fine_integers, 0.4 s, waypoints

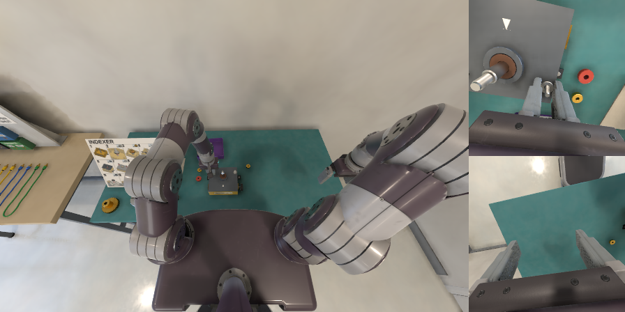R 267 -393 305, 0 0 -100, 0 100 0, 94. L 419 129 74, 0 0 -100, -2 100 0, 21. Base. Head 0 57. Camera 12 -1 870, 54 0 -84, 0 -100 0
26654,-39251,30499,-13,31374,39,9400,41935,12938,7373,378,-31389,32,2075,0,0,0,-16,9949

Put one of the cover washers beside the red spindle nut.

26649,-39259,30498,-13,31373,43,9400,41902,13000,9647,394,-31387,39,1523,12,-16,-1,-16,9949
